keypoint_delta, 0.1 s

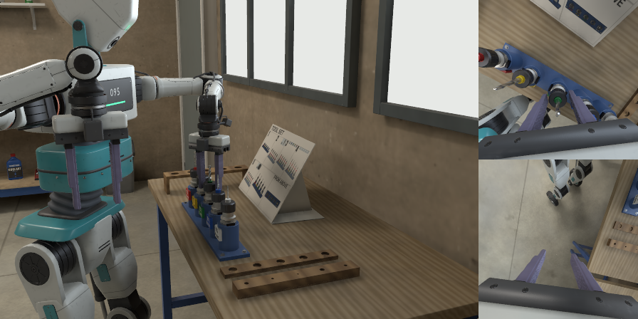R -279 286 855, 0 100 0, 91 0 42, 64. L -98 435 1426, 0 100 -1, 84 0 -54, 54. Base. Camera 580, 0 24 97, 100 1 0

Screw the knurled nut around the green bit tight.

R500500500 L500500500466500522534500478 B500500500
